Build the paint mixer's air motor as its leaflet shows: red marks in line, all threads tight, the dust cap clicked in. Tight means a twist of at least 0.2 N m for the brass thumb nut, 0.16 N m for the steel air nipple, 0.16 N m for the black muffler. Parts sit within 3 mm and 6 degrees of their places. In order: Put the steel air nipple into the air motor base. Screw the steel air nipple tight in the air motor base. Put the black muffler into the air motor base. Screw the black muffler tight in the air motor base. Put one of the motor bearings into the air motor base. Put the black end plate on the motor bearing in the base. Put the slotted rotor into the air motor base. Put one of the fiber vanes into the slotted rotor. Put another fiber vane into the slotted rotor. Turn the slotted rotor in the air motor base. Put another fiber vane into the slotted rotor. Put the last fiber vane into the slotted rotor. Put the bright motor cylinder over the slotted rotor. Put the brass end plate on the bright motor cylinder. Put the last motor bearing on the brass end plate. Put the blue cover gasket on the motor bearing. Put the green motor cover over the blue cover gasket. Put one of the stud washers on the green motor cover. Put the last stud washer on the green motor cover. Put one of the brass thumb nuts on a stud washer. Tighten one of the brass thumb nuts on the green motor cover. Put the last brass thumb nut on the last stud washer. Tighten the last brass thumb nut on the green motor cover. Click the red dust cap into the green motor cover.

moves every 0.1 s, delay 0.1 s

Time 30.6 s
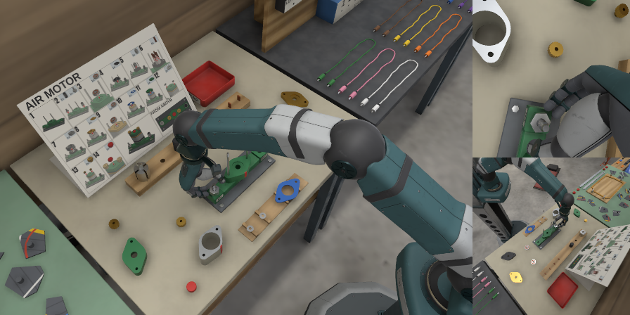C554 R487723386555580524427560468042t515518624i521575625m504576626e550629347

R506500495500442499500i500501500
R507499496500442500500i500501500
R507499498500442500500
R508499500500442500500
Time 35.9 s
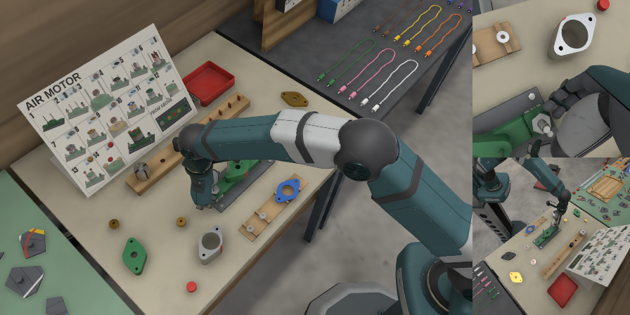C554 R488723385515580558480560423042t516518624i522575625m504575626e552624343

R508500501500442500500
R507501502500444500500t500505501i500494500m501493500
R506502502500449499500t500511501i500487500m501487500
R505501503500458499500t500511501i500486500m500487500
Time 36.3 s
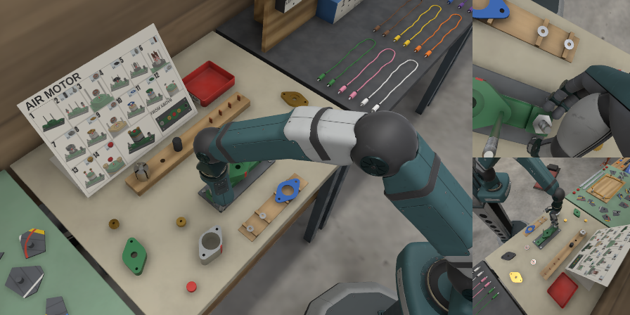C554 R489723385468579552541561432037t516520624i522573626m504572626e557618341

R503501502500475500500t500511500i500493500m500499500
R500500502500493500500t500502499i499497499m500498499
R497499500500514500500t500505498i499496498m501498498
R495500498500532500500t501510497i499489497m500491498
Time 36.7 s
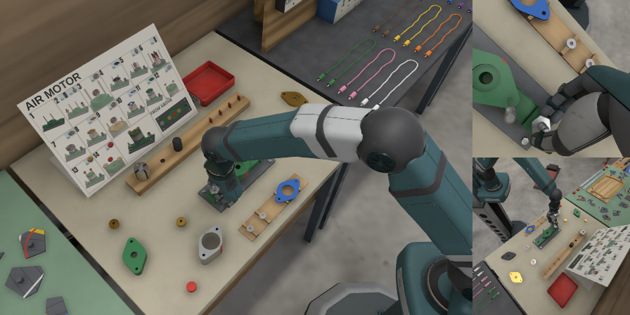C554 R490723385456580541559560446024t515527625i521566626m504568626e559617342

R493500498500546500500
R492500499500554500500
R491501501501558501500t501511497
R491501503501559501500t501512497i500490497m501490497
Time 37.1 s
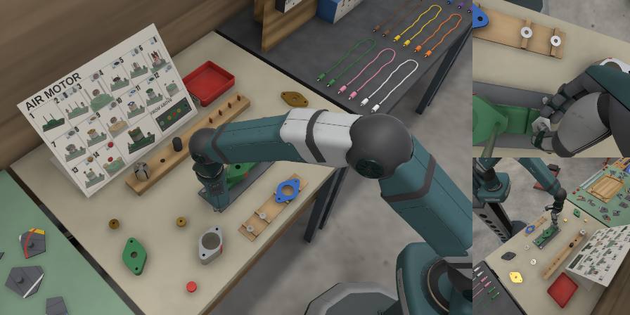C554 R489723384490580559515560421022t515528624i521564626m503567627e556620341

R491501505501559501500t501513497
R492502507501559501500i499489497
R494501508501559501500t501515496i499488496m500489496
R495501510501559501500
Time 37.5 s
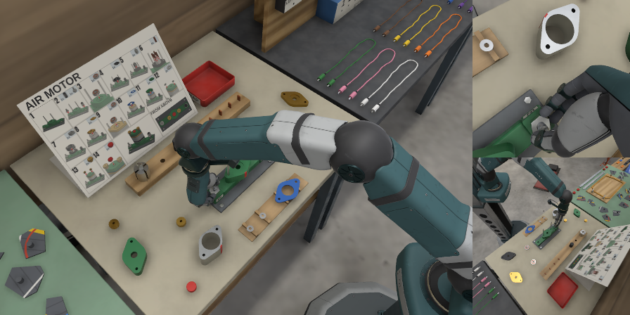C554 R487723384537580548453560436022t516529625i522564626m504567627e551626344

R497502511500559501500t500516495i499487496m500488496
R499502511500559500500t500517494i498486495m501489496
R501501511500559500500t500518494i498485495
R503501510500559500500t500519494i498484495
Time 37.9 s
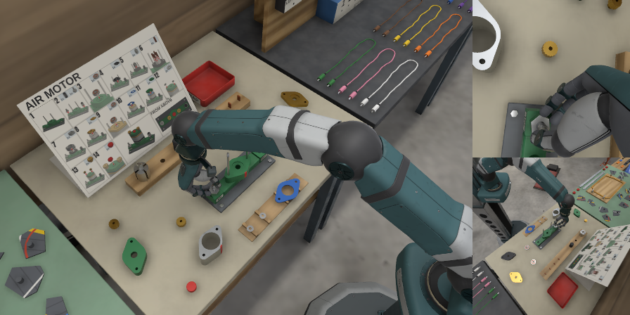C554 R486723386560580506421560491021t517529624i522564626m503565626e550631348

R505500509500559500500t499520493m501490496
R506500509499559500500t499521493i498483494m501489496
R508500507499559499500t499522493i498482494
R509500506499558499500t499523492
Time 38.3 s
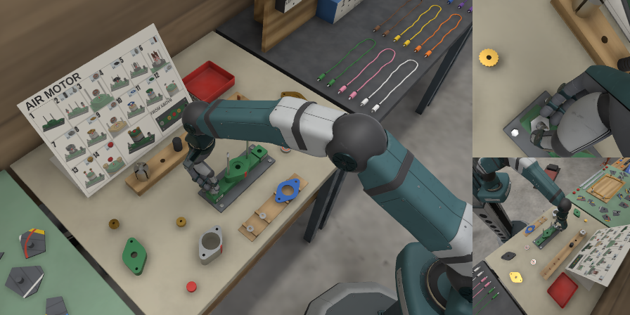C554 R487723387545580461439559553020t517529624i522564626m503565626e552631351

R508501504499552499500t499524491i499481493m501488495
R508500502499543499500
R506501501499526499500t499526490i498481493
hold
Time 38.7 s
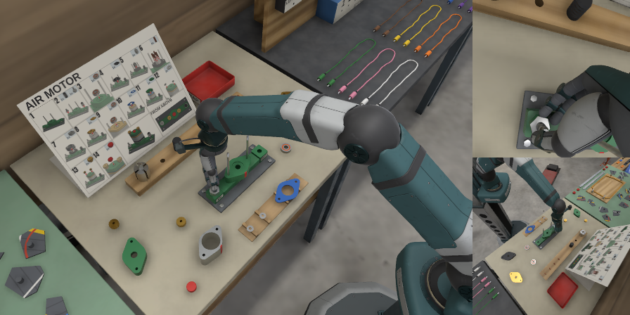C554 R487723388510580441484560579020t516529624i523562625m503565626e556626352

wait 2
R503500500t501514496i499491497m501494498
R502499499499499499500t501500500i501500500m501500500
R501498498501490502500t500498500i500502500m500502500
R500497497504478505500t500496500i500504500m500504500
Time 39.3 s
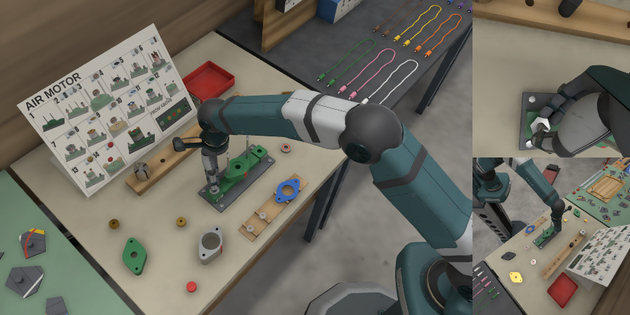C554 R487723388509580441486559579021t515528625i522563625m503565626e557625351

R498497495507465506500t499490500i499511500m500510500
R496498493509457506500i499514500m500510500
R496499493510454505500i499510500
R498499493512456505500i500503500
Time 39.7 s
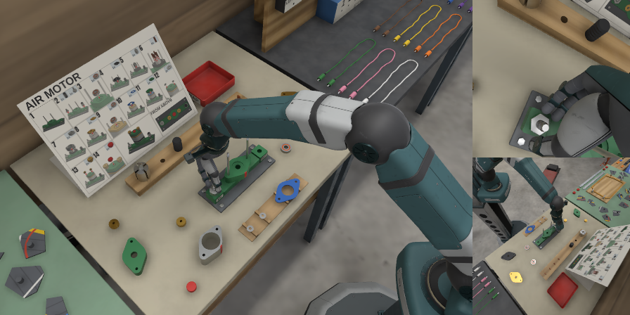C554 R487723387525586456448550569038t515520625i522573626m503573626e558622349

R500502493516462509500m501501500
R502504494520469515500
R504506494522474518500
R504506494523477518500t500501500
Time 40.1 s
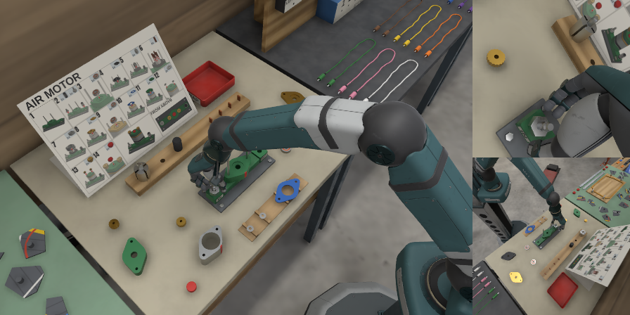C554 R487724386528596493413529539044t515517625i521576626m504576626e562615344

R504507495521482515500
R503507496517487511500t500506500i500494500m500494500
R502505498510493506500
Rt500505500i500494500m500494500
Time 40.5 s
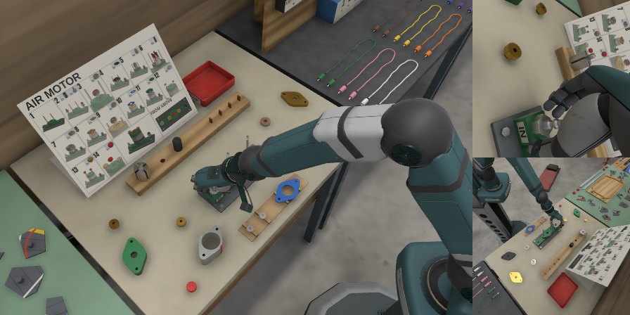C554 R488726385505596526402500518041t515519625i521575626m504575626e566610340

Rt500505500i500493500m500494500
Rt500505500i500493500m500494500
R500501500500500500500t500505499i500497499m500494499
R501501500t500505500m500494500
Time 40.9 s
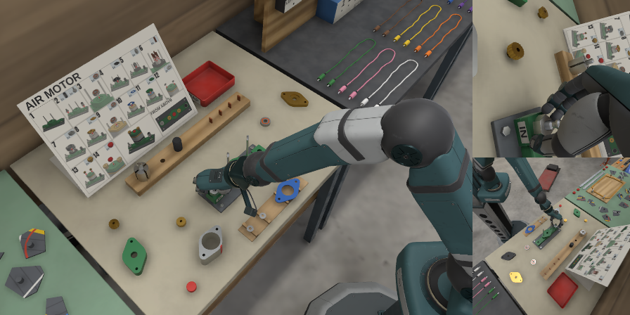C554 R488727385502596529401498516028t515525625i522570626m504567626e566610340

Rt500501500m500494500
Rt501507498i499490498m500497498
Rt502521493i499481495m500493496
Rt504535486i498473491m500489494
Rt504537484i498471489m501487494
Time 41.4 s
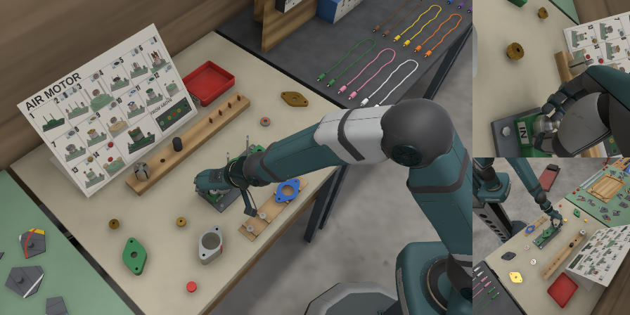C554 R488727385502595530401497516024t515528624i522570626m504564625e566610340

R501501501499501500500i499470488m501487494
R500501503494507501500i500469488
R500501503489513502500
R500500503487517503500
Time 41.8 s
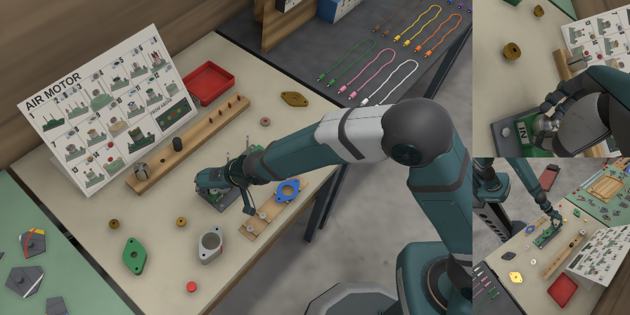C554 R488727385503597524402497522022t515529624i525569626m504564625e566610340

R500500504486519504500
R501499505486520505500t509536484i496471489
R502499505487520506500
R503500504488520507500
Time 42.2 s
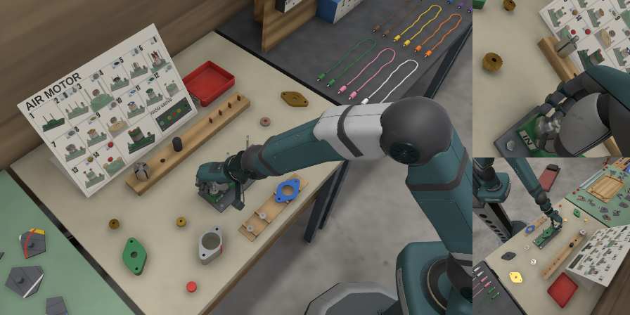C554 R488727385500600505412498547022t510528624i525567626m504564625e566611341

R503500504488520508500t512537484
R502501503489518508500t513536483i495481491m500486494
R502501503491516508500
R502501502494510505500t516536484m500486495
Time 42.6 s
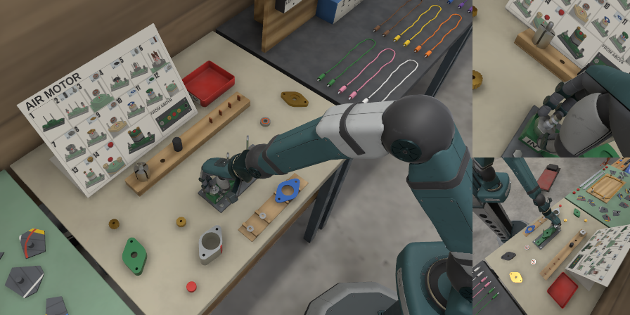C554 R488727385488599491427498568018t508530623i524561625m504564624e567610342

hold
Rt517536483
hold
Rt513528490i498484494m501490497
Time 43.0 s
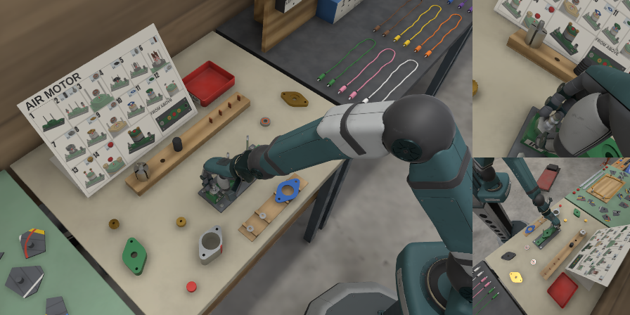C554 R488727385484598488431498572019t510529624i522562625m504564624e567610342

R501500501t503510498i499494498m500496499
R500499502500499499500t498499500i500501500m500501500
R500499501505492496500t498497500i500503500m500503500
R499499499510483492500t499496499i500505500m500505500
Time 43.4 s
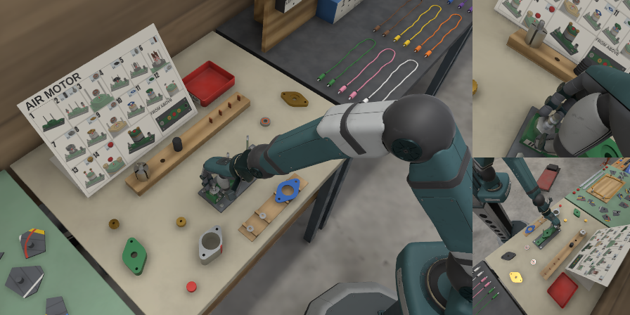C554 R488726386486598489430498572022t510527624i523564625m503565624e568610342

R498500498514476489500t502488500i499512500m500513501
R498501497516474489500t504490500i498513500m500509501
R499502496515476492500t505494501i498508500
R499502497513481495500t504508500i499495500m501496500
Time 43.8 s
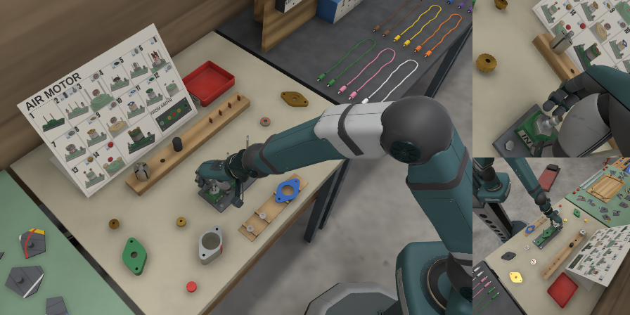C554 R488727386501600507411498545044t512517624i522576625m504575625e567610341

R499501498507489497500t502508500i500495500
Ri500495500m500495500
Rt500504500i500495500m500495500
Ri500495500m500496500
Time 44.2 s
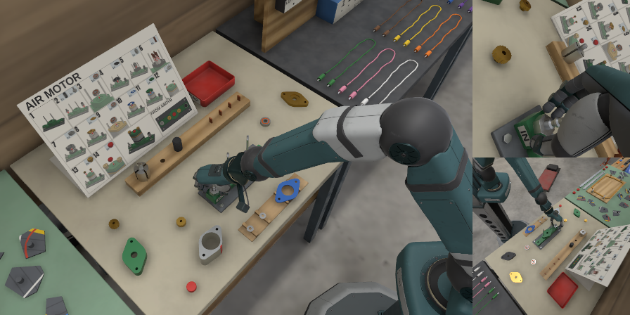C554 R488727385503599516405498532032t515524624i521572625m504571625e566611341

R500500499500500500500t500503500i500495500m500495500
Rt500498500i500494500m500495500
R500501500i500499500
Rm500495500
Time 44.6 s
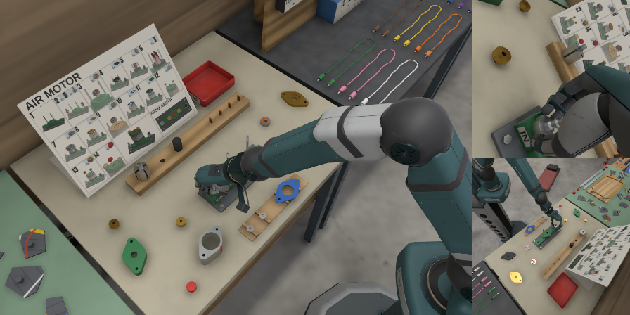C554 R488727385503599516405498532027t515524624i521568626m504564625e566610341

Rm500495500
Rt501507499i500493498m500498499
Rt502521494i499484495m500494497
Rt504534487i499475491m500490494
Rt504536485i499472489m501488494
R501501500499501500500
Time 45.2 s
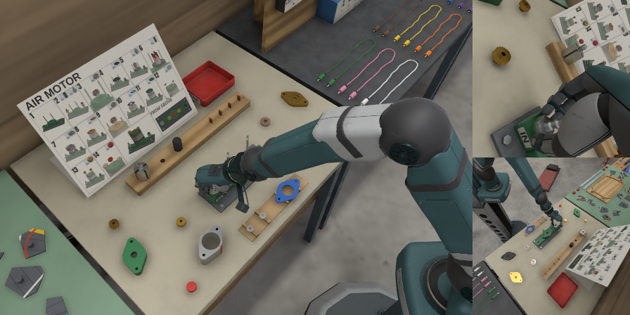C554 R488727385503599516405498532023t515527624i521568626m504562625e566611341

R501501501495506501500i499471489
R501501501491512503500m500489495
R501500501489516505500
R502500502488518506500
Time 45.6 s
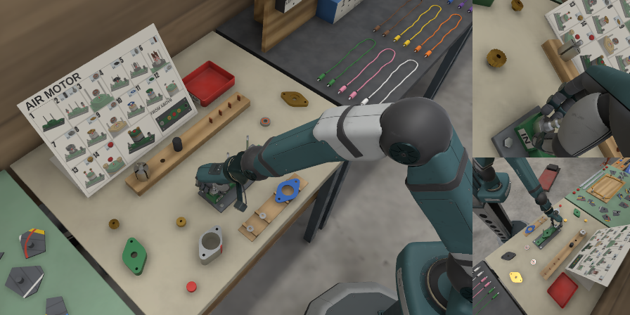C554 R488727385501599510409497540022t513527624i521567626m505563625e566611341

R502500503488519506500
R502500503488518507500
R502500502490517507500t510534486i499474489m501487495
R502500502491515507500t512535485i499479490
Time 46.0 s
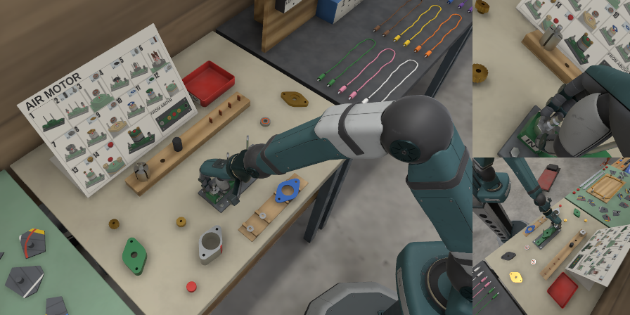C554 R488727385492600494422497562019t509528623i521562625m504563624e567611342

R502500501494510505500
hold
R502501500t516535485i501478491
hold
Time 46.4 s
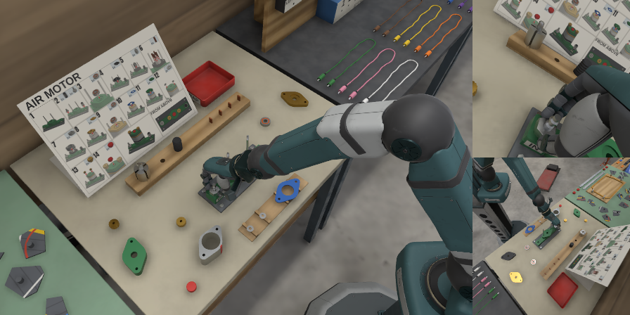C554 R487727386484598488431497573020t507528623i519562625m505563624e567610342

Rt513527491i501484494m500490497
R501500500t504510498i500494498m500496499
R501499500500499499500t500499500i500501500m500501500
R500499500505492495500t500497500i499503500m500503500
R500499499510483491500t500495500i499505500m500505500
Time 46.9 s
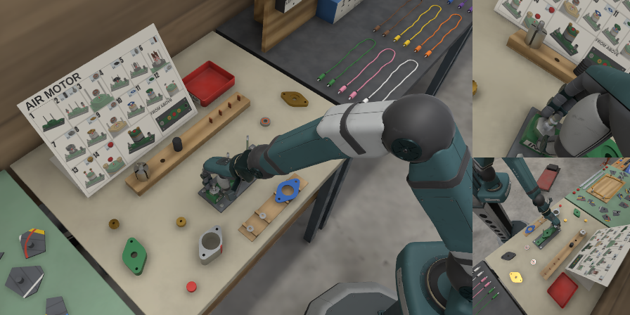C554 R488726386485598489430498571023t507527623i520564625m505565624e567610342

R499499497514477489500t504489500i500512499m500512500
R499500496516474490500t505491501i501513500m499510501
R499501497515477492500t506495501i502507500
R499502497512482494500t505507501i502497501m499496501
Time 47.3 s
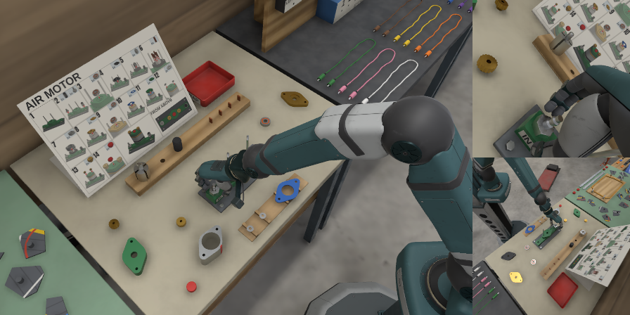C554 R488727385500600507410497544044t511517624i520577625m504575625e567610341

R499502498507489497500t503508500i501496500m500495500
Ri500495500m500495500
Rt500505500i500495500m500494500
Rt500503500
